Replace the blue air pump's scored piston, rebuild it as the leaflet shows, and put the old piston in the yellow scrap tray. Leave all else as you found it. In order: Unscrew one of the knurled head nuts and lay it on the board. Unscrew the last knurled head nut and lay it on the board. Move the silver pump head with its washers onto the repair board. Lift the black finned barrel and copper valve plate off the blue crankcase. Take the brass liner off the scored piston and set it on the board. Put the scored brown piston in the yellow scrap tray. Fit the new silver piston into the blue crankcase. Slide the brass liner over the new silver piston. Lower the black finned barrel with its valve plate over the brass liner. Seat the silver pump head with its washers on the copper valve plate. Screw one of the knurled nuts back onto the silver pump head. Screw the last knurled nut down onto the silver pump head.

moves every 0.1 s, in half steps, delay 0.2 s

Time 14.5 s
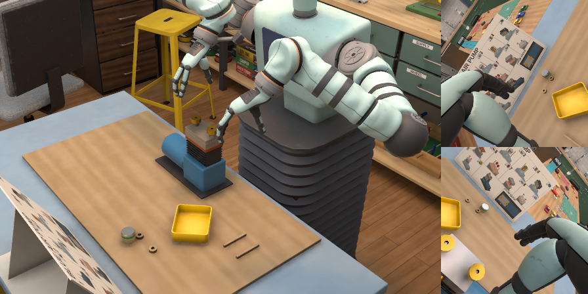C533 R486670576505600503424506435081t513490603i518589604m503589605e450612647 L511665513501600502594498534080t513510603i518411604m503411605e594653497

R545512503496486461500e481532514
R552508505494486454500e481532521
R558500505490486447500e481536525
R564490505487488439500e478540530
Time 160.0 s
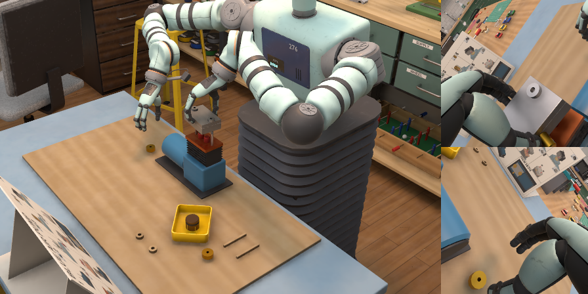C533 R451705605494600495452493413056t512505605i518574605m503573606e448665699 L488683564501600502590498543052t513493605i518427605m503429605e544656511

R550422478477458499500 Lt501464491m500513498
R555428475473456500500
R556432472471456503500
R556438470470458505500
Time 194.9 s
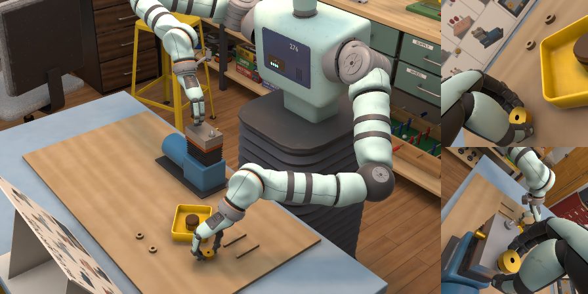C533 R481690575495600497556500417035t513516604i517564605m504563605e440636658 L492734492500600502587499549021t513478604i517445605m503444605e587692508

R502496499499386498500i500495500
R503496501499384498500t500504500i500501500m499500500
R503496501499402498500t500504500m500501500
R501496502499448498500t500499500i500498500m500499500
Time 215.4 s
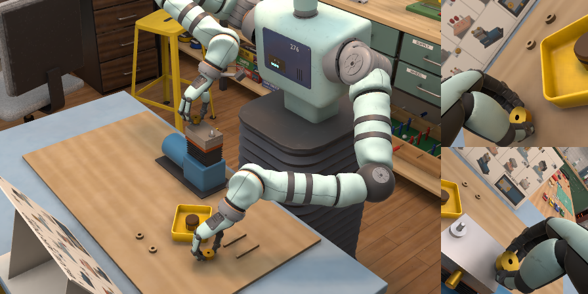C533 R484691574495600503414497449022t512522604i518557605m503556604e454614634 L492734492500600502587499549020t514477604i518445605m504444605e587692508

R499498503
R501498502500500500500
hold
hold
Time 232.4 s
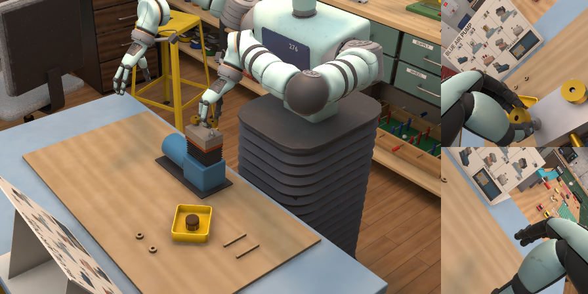C533 R441679598495600502431498427081t512490603i518589604m503589605e447624688 L494684559499600502566499575020t513477604i518446605m503443605e544638512

L504506501
L504506501
L503506501
L503506501
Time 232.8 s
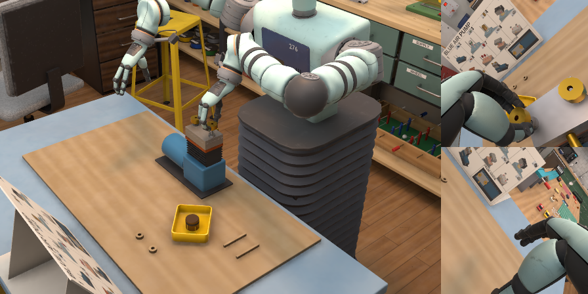C533 R441679598495600502431498427081t512490603i518589604m503589605e447624688 L494687559499600502566499575018t513476604i517446605m503444605e544639512

L502506499t500486496i500507498m501508498
L502506499
L504506501t500487496
L504496501t499489497i499506499m500506499
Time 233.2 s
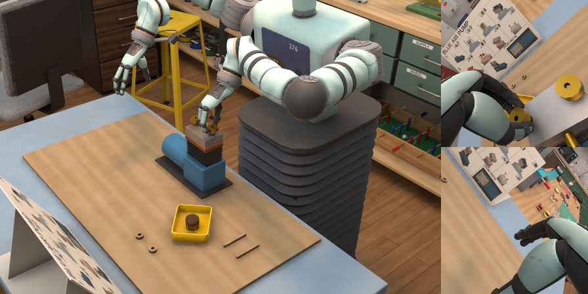C533 R441679598495600502431498427081t512490603i518589604m503589605e447624688 L494688559499600502566499575019t514476604i518446605m504443605e544641512

Li499505499
Lt499489497m500506498
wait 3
L504498501500550500500t499491497
L504498501500598500500t499493498i500504499m500505498
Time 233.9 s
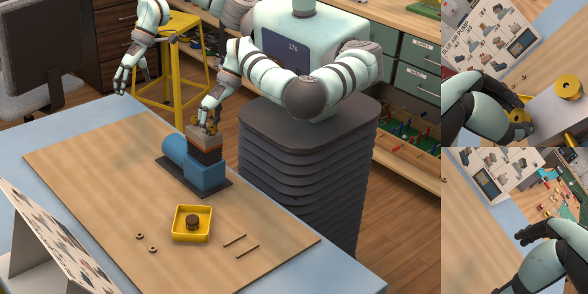C533 R441679598495600502431498427081t512490603i518589604m503589605e447624688 L494688559499600502566499575020t514477604i518445606m503443606e544640512

L505498496500612500500t500495499i500503500e580650469
L503498497500614500500i500503499m501506498
L501498497501614502500t499491498i500504499
L499498498501616502500t498491498e533572506
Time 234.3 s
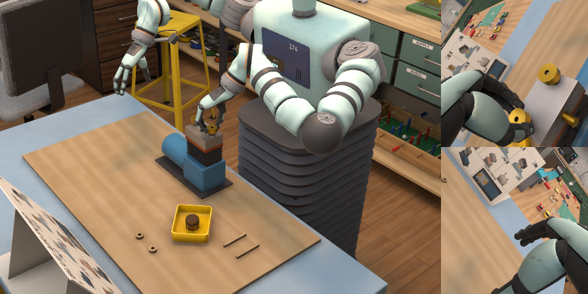C533 R442679598494600502431498427081t512490603i518589604m503589605e447624688 L493688559502600502599497515021t514478604i518446606m503443605e559668505

L499498496501616502500t497492498i500502499m500504499
L497498497501614502500m500503499e479528519
L497498499500614500500t496492498
L496498499500616500500t495491498e442486522
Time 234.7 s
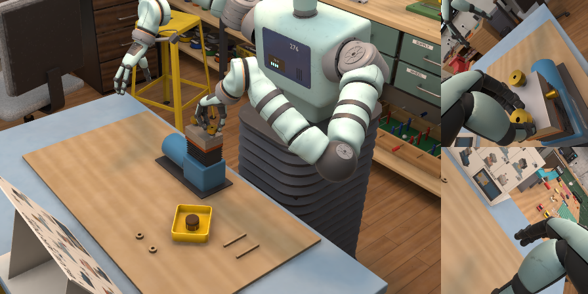C533 R442679598494600502431498427081t512490603i518589604m503589605e447624688 L493688559502600499567498426021t516479605i518447605m504445605e561679507

L496498501500616500500t495487496i499504499
L496498501500608500500t496489497
L495496504500566500500t498496500i500502500m500501500
L495496504499512498500t500501500i500501500m500499500
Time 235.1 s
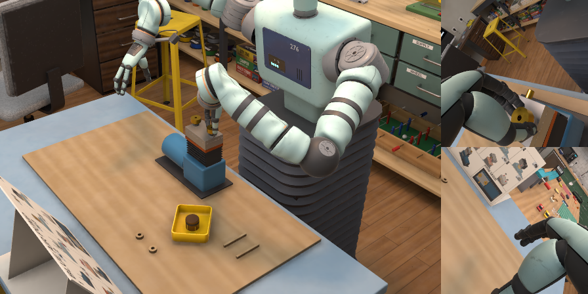C533 R442679598494600502431498427081t512490603i518589604m503589605e447624688 L493688560501600498488498401021t517479604i518445605m504445605e549673511

L497498505499454498500t499502500i500499500e520524496
L499498504500408500500t498502500m500497500
L503498501500390500500t498501500i500498500m500497500e561536479
L504496501501386502500t499504500i500494500m500494500
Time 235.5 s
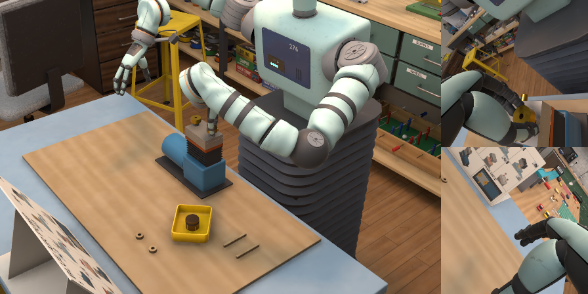C533 R441679598495600502431498427081t512490603i518589604m503589605e447624688 L492688560502600498505498400025t517483605i518444606m504444605e553676510

L504496501501386502500t498503499i500494500m500494500e548506481
L503496501501388502500t497503499i500495500
L503498501501386502500t498500500e510468486
L503498501503386501500t498495500i500504500m499503500
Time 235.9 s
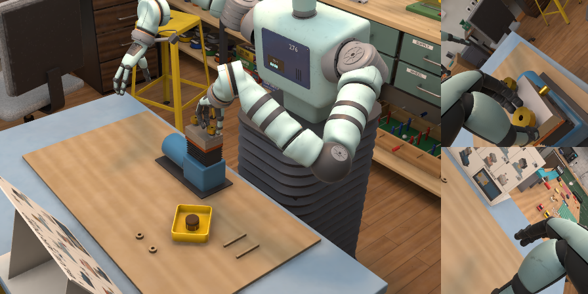C533 R442679598494600502431498427081t512490603i518589604m503589605e447624688 L492688559502600500579498439035t515486605i518439606m504438605e563676505

L501498502503388501500t499494500i500506500m499504500
L501496502500388500500t499494500m500504500
L501496504500386500500t500495500i500505500m500504500
L501494502500394500500t500496500m500504500e421372543
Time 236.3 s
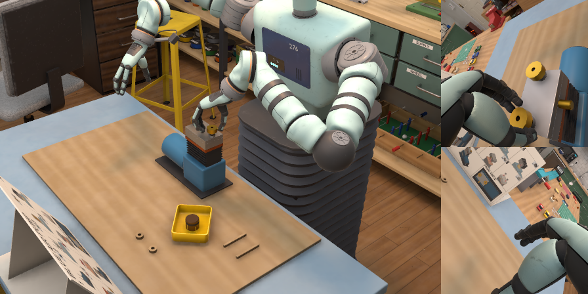C533 R442679598495600502431498427081t512490603i518589604m503589605e447624688 L493689558501600502598498521029t513482605i518442606m503440605e555660505

L502494499498432501500t500495500m500504500
L504494501498482501500t500497499i500503499m500500499
L504496501499544498500t501492498i499506498m500502499
L504498501501592497500t502488496i499509497m500504498e565636459
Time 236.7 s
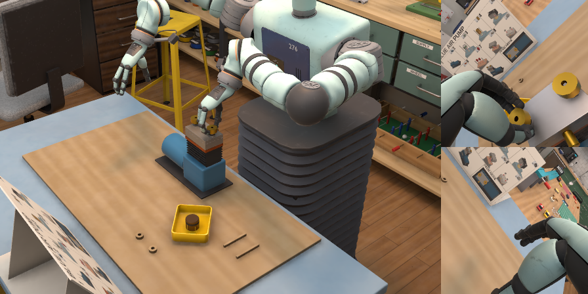C533 R441679599495600502431498427081t512490603i518589604m503589605e447624688 L493688559499600502568500573022t512479605i518445606m503442606e545641511

L506498498500610500500m500505499
L505498494501614502500t499489497i500507498m500506498
L503498495501616502500t496490497e558598499
L501498496499616503500m501504499
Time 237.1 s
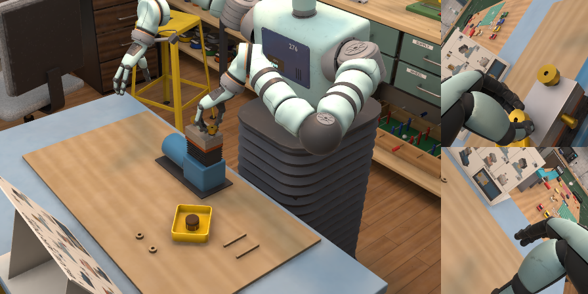C533 R442679598495600502431498427081t512490603i518589604m503589605e447624688 L493688559502600502599498516018t517476604i517448605m503443605e559668505

L498500494501616502500t494489497e505546515
L496500495500616500500e479528519
L496498495500616500500
L494498495502616499500e444488522
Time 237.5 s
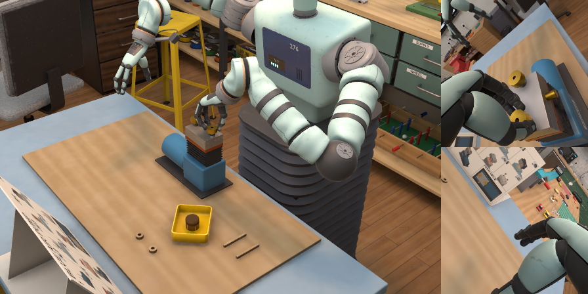C533 R442679599494600502431497427081t512490603i518589604m503589605e447624688 L493688560503600500575498434017t517477604i518449604m504445604e561678507

L493498498502616499500t492488496m500502499
L492498502500608500500t493491498i499504499
L490498503501566502500t497497500i500501500m500501500
L491498505500512500500t499500500i500500499m500499500
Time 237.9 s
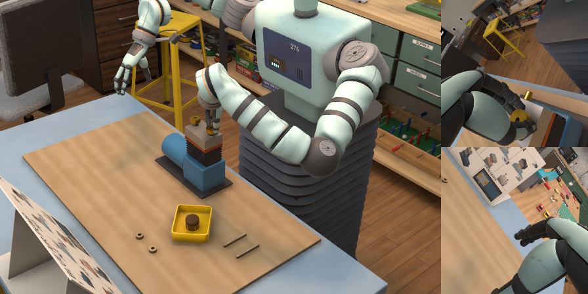C533 R442679598494600502431498427081t512490603i518589604m503589605e447624688 L493688560502600498498498400018t518477604i518449605m504445604e549673511

L494500506500454500500t499501500i500500499m500499500e522524495
L495498504500410500500t498501499i499501499m500498500e550542485
L501496502500390500500t499500499i499500500m500497500
L505498503501386502500t498502499i500494500m500494500e561522479
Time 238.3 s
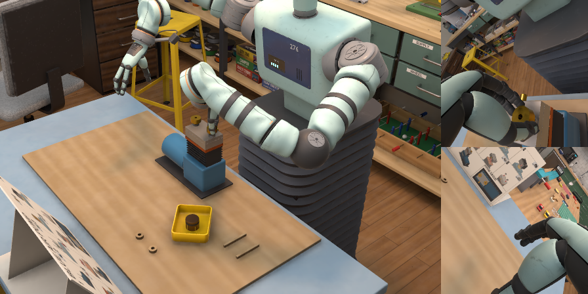C533 R441679598495600502431498427081t512490603i518589604m503589605e447624688 L492689560502600498505498400024t518482605i519445605m504444604e553676510

L507496502501388504500t497502499i500491500
L505496503501388502500t496502500i500492500e533488484
L501498502503388501500m500498501
L501498502503388501500t498497501i499502501m500502501e484452490
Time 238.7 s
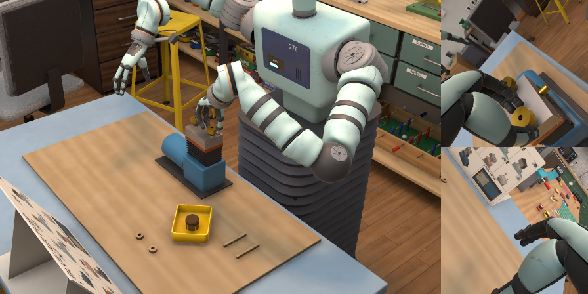C533 R442679598494600502431498427081t512490603i518589604m503589605e447624688 L492689559503600500586498448034t515484604i518438605m504438604e563676506

L501498502501386502500t499495501i500506501m500504501
L501496502501386502500t500495500i500505500m500505500
L503494501500386500500t500495500i500506500m500505500
L503494501500394500500t500494500i500505500m500505500
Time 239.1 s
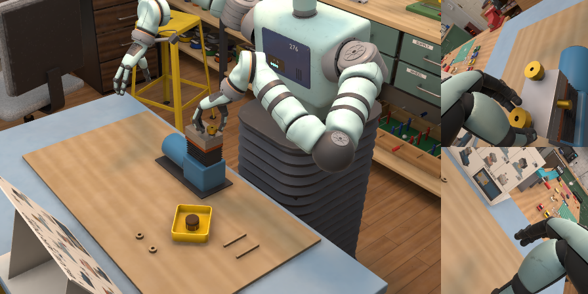C533 R441679598495600502431498427081t512490603i518589604m503589605e447624688 L493689559501600502595499532028t513482605i518441606m504441606e555660505

L503494501498432501500i500504500e449416537
L503494501498482501500t500498499i500502499m500502499
L504496501501544497500t501493498i499504498m500504498
L506498498501592497500t501490497i499506498m500506497
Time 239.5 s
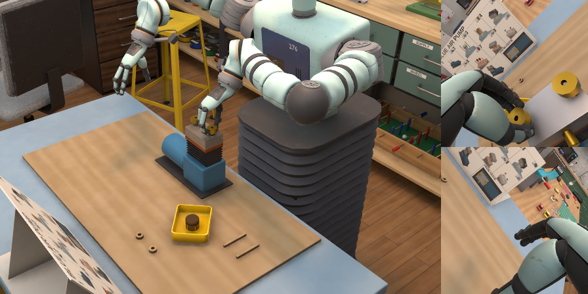C533 R441679599495600502431498427081t512490603i518589604m503589605e447624688 L493689559498600502568500573022t513478605i518445606m504442607e544642511

L505498496500610500500t500490497i500506498
L505498496498614501500t499490497i500506498m500506498
L503500497499616503500t497489497i500507498m500506498e558596499
L501500496501616502500t496489497
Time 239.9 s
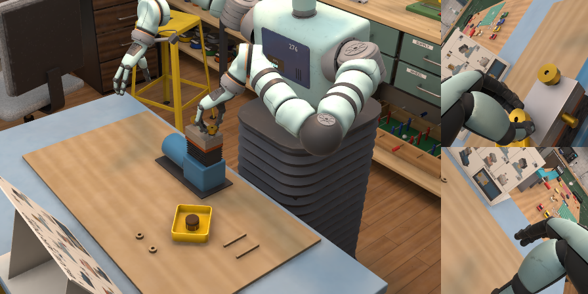C533 R442679598494600502431498427081t512490603i518589604m503589605e447624688 L493688559502600502599498516019t516477604i518447605m504443605e559668505

L498498494500616500500e505548515
L496498495500616500500
L495498497503616501500t494488497i499505499m500504499e458508521
L495498497503616501500
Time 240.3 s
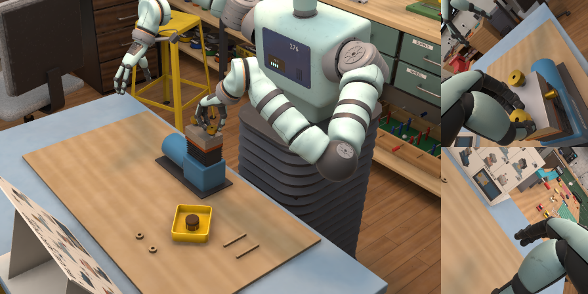C533 R442679599494600502431497427081t512490603i518589604m503589605e447624688 L493689560503600499575497434018t517477604i518448604m503445605e561678507

L493498498500616500500t492487496
L492498500500608500500e431462528
L492498502500568500500t496487497i500506498
L491498505500524500500
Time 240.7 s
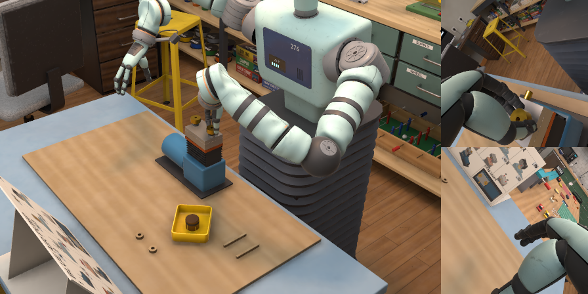C533 R442679598494600502431498427081t512490603i518589604m503589605e447624688 L493688560501600498497498400018t518477604i518447605m503445605e549673512

L494498506
hold
Lt495491497i499506498m500503499
L496498501500498500500t498497500i500502500m500501500
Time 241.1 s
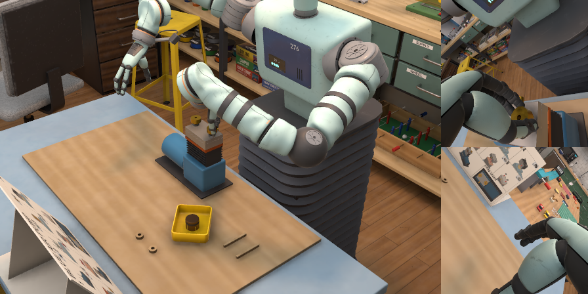C533 R442679598494600502431498427081t512490603i518589604m503589605e447624688 L493689560501600498478498402019t520477605i519446605m503445605e547672512

L497498499500490500500t500501500i500499500m500499500
L498498501500450500500t500502500i500499500m500499500
L498498501500408500500t500502500i500499500m500498500e553538481
L501498497503390501500t500502500i500498500m500497500
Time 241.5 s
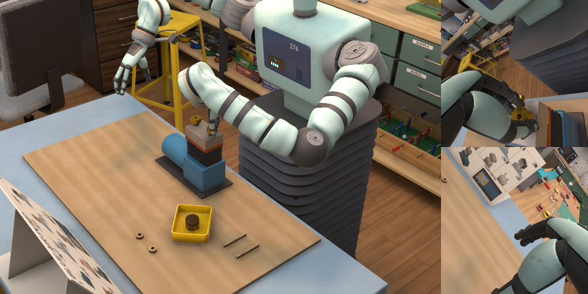C533 R441679599495600502431498427081t512490603i518589604m503589605e447624688 L492689560502600497495497400023t520479605i519444605m503444605e550673511

L504498499503388503500t499504500i500495500m500494500e561524479
L504496501501388502500t496505500i499493500m500494500e548506481
L503496501501388502500t495504500
L501498502501388502500t495502500i499498500e512470486
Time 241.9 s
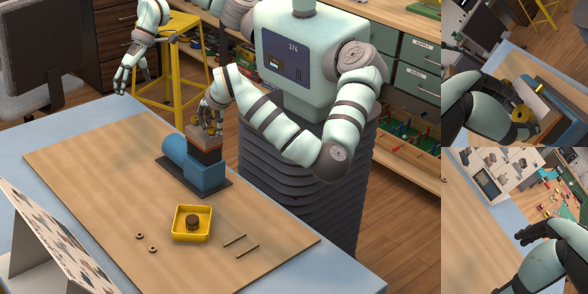C533 R442679598494600502431498427081t512490603i518589604m503589605e447624688 L493689558503600500579498439033t518484605i519438606m503438605e562678506

L501498502501386502500t496495500i499504500m500504500
L503496501501386502500t497493500i500506500m500505500e460432498
L503496501503386501500i500506500m500505500
L501496502502388499500t499494500i500506500m500505500
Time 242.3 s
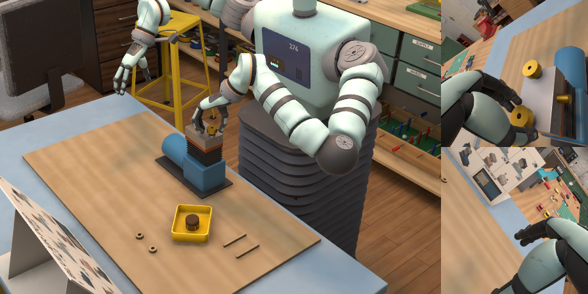C533 R442679598495600502431498427081t512490603i518589604m503589605e447624688 L493689558501600502599499511029t513481605i518440606m503440605e560666504

L501496502500394500500t500497499i500502499m500501499
L502494499498432501500t501492498i500504499m500501499
L502494499497482499500t502487496i499507497m500502498
L503496501499542498500t503485496m500503499e527566479
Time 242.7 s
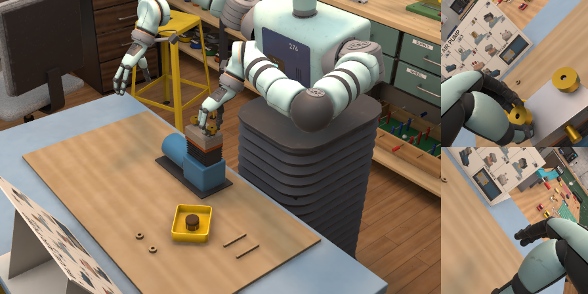C533 R441679599495600502431498427081t512490603i518589604m503589605e447624688 L494689558498600503568499573024t511480605i518443605m503443605e546642510

L504496499499592498500i499508498m500505499
L505498494500612500500
L503498497498616501500t500487497e573622486
L503500497499616503500t498487496
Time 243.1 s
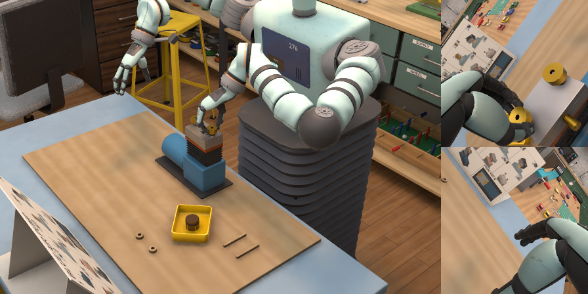C533 R442679598495600502431498427081t512490603i518589604m503589605e447624688 L494689558502600503596498526021t515478604i517444605m503444605e557662505

L501500496501616502500t497487496i500508498e532570509
L499500496500614500500
L499500498500616500500e476524518
L499500498500616500500t496487496m501503499
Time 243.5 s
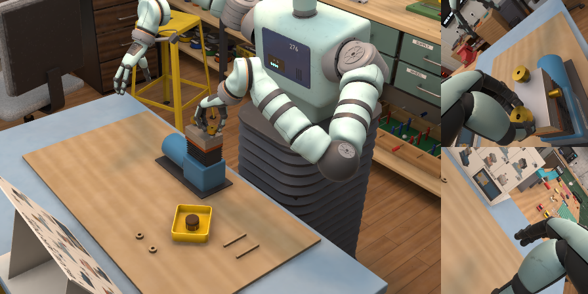C533 R442679599494600502431498427081t512490603i518589604m503589605e447624688 L493689558503600499575498434021t515477604i518444605m503444605e564677506

L497500499500616500500e443488524
L498498501500616500500
L498498501502608499500t496490498i500506499m500503499
L498498501502566499500t499497500i500502500m500501500
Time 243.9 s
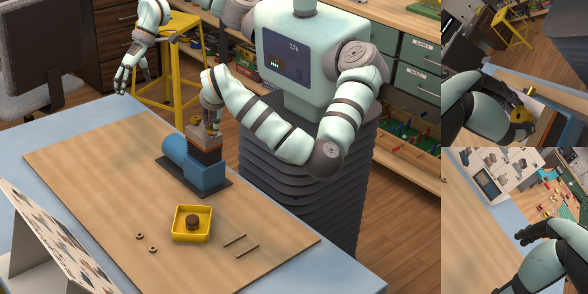C533 R442679598494600502431498427081t512490603i518589604m503589605e447624688 L493689559501600498508498400021t515477604i518444605m504444605e553675510

L498498501500512500500t501500500i500499500m500499500
L501498502498454501500t501501500e523526493
L503498501500410500500t500502500i499499500m500498500
L504498499503390501500t500502500i500498500m500497500e562534478
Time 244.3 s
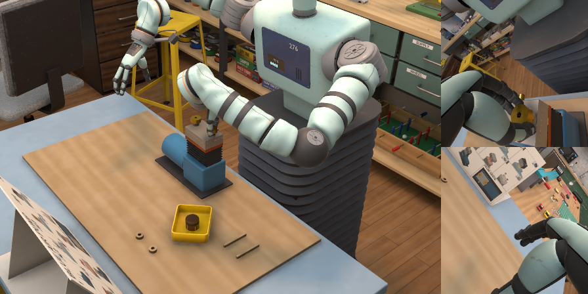C533 R441679598495600502431498427081t512490603i518589604m503589605e447624688 L492689559501600497495498400024t515479605i518442605m504443605e550674511

L504496499501386502500t500504500i500495500m500495500
L504496501501386502500t499504500i500495500e549506483
L503496503503388501500i500497500m500497500
L501498504503388501500t498502500m500498500e510472486
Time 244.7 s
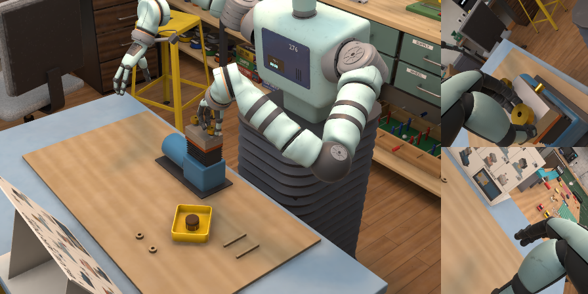C533 R442679598494600502431498427081t512490603i518589604m503589605e447624688 L493689558503600500580498440033t514483605i518437605m504438605e563677506

L501498502501388502500t498495500i500503500m500502501
L502496499500386500500t499494500i500505500m500504500
L503496501502386499500t500494500i500505500m500505500e436408509
L501496504501386502500t500495500i500505500m500505500
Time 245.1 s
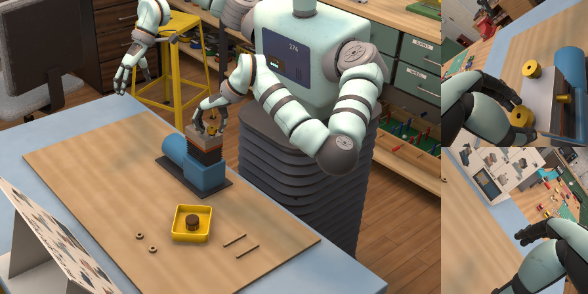C533 R441679598495600502431498427081t512490603i518589604m503589605e447624688 L494689557502600502598498522028t513480605i518440605m504440605e560666504

L501496502499394503500t500500499i500505500m500505500
L500494500498432501500t500495499i500502500m500500499
L502494499499482498500t501490497i500504498m500501499
L504498501501544497500t502483496i499506498m500502499e529570478
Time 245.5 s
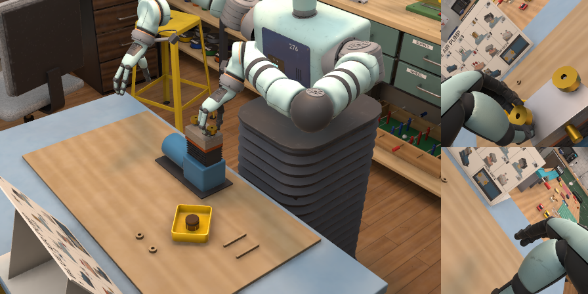C533 R441679599495600502431498427081t512490603i518589604m503589605e447624688 L494689558499600502567499574024t512480605i518444606m503443605e546642510

L504498499502592499500t502485496m500503499
L505498494500610500500i499507499m500505499
L503498495498614501500i500507498e574620488
L501498497499616503500t498487497i500508498m500504499
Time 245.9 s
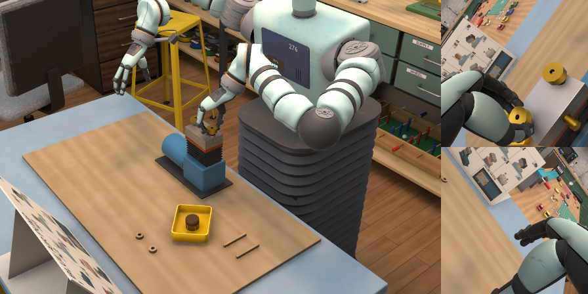C533 R442679598495600502431498427081t512490603i518589604m503589605e447624688 L494689558502600503596498527021t515478604i517444605m503443605e556662504

L501500497501616502500
L499500496500616500500e504546513
L499498496500616500500
L499498498502616499500t496487496m501503499e458508521
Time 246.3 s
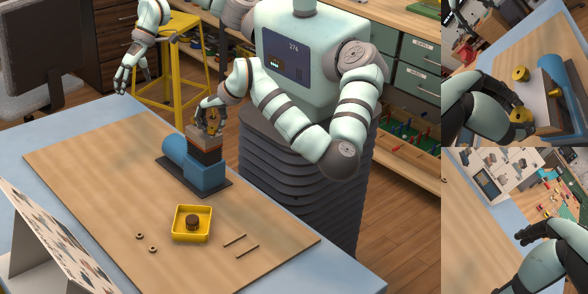C533 R442679599494600502431498427081t512490603i518589604m503589605e447624688 L493689558503600499582497442021t515478605i518444605m503444605e563677506

L499500498502616499500
L498500501502616499500
L498498501500608500500t497491497i500506498m500503499
L498498501501564502500t499497500i500502500m500501500
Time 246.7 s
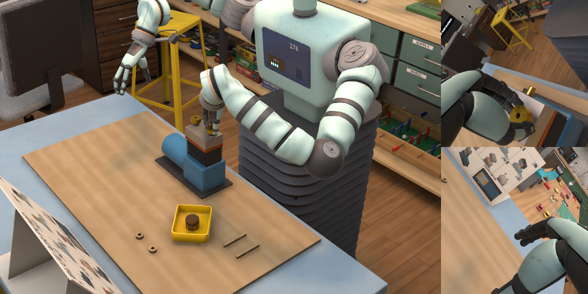C533 R442679598494600502431498427081t512490603i518589604m503589605e447624688 L493689559502600498507498400021t514477604i518444605m504444605e553675510

L499498503500512500500t501501500i500499500m499500500e490502507
L501498502500454500500t500501500m500499500
L501498502500408500500t500502500i499498500m500498500
L504498499501390502500t500502500i500498500m500497500e562536478
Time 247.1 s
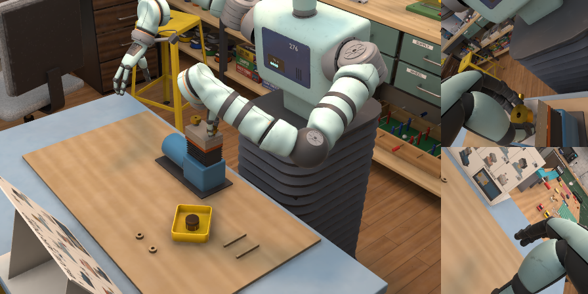C533 R441679598495600502431498427081t512490603i518589604m503589605e447624688 L492689559502600497495498400024t515479605i518442605m503443605e550674511

L504496501503386501500t500505500i500495500m500494500
L504496501503386501500e550506480
L503496501501386502500t499503500i500497500
L501498504501386502500e510470486
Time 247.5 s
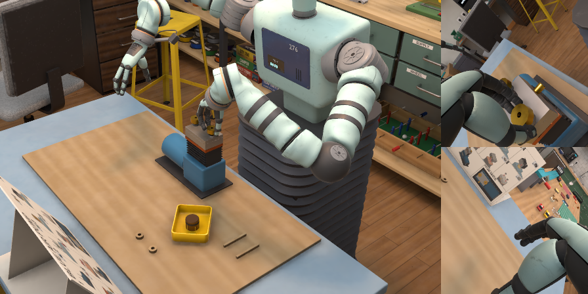C533 R442679598495600502431498427081t512490603i518589604m503589605e447624688 L492689558503600500580497440034t514484605i518437605m503437605e563677506

L501496504501386502500
L503496501501386502500t499500500e458432499
L503496501501386502500t499496500i500503500m500502500
L501496504501386502500t499494500i500505500m500505500
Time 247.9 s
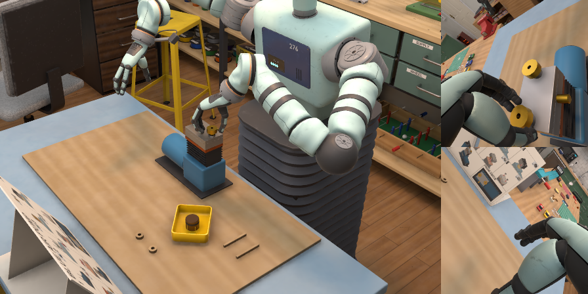C533 R442679598495600502431498427081t512490603i518589604m503589605e447624688 L494689558501600502597498523035t513484605i518437605m503437605e560666504

L501494502501394502500i500505500
L502494499498434501500t500495500i500505500m500505500
Lt501500500i500505500m500505500
Lt501498499i500501499m500499500
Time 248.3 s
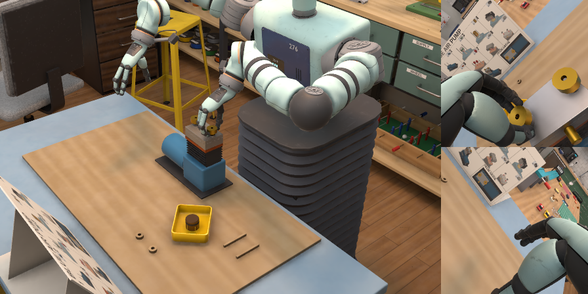C533 R441679599495600502431498427081t512490603i518589604m503589605e447624688 L494689558498600502567500574026t512480605i518442605m503442605e545641511

Lt501494499i500503499m500500499
Lt500489497i499505498m500501499
Lt500486497i499506499m500503499
L503498501502526499500t500485496i499507498e521550481
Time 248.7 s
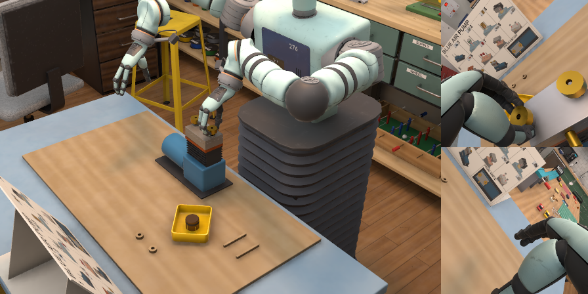C533 R441679598495600502431498427081t512490603i518589604m503589605e447624688 L494689558499600502566499575024t513480605i518444605m503443604e545641511

L503498501502574499500i500508498m500503499
L503498497500604500500
L505498494500614500500m501504499e579632479
L503498497501616502500
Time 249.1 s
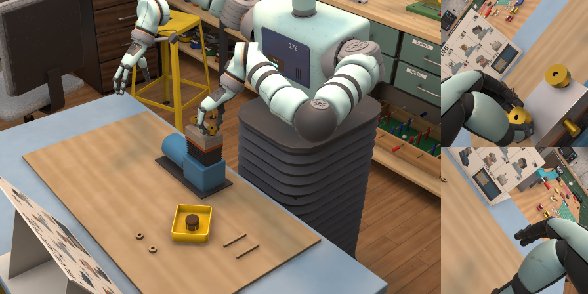C533 R442679598495600502431498427081t512490603i518589604m503589605e447624688 L494689558502600502596497526021t514478604i518444605m503443604e554659505

L501498497499616503500i499508498
L499498498499614503500e518554511
L499498498501614502500
L499498498502616499500t497487496e466516519
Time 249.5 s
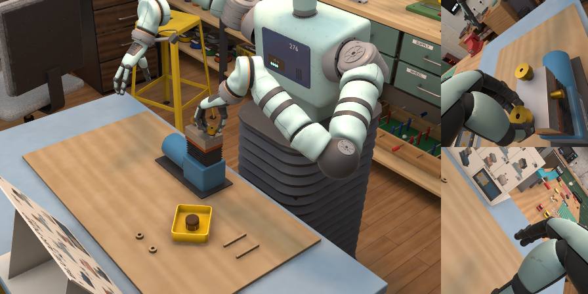C533 R442679599494600502431498427081t512490603i518589604m503589605e447624688 L493689558502600500588498452021t515478604i518444605m504444604e564676505

L497498499502616499500
L498498501500616500500e436480522
L500498500500616500500
L498496501500588500500t498494499i500504499m500502500
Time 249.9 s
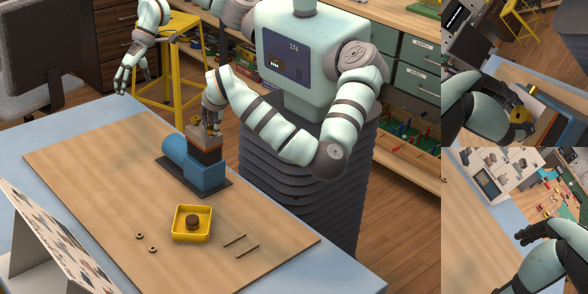C533 R442679598494600502431498427081t512490603i518589604m503589605e447624688 L493689559501600498518498402021t514477604i518444605m504444605e555676509

L499496503500538500500t501500500i500501500m500501500
L501498502500482500500t501501500i500499500m500499500
L501498502500428500500t500502500i500499500m500498500e538532488
L503498501500396500500t500502500i500498500m500497500
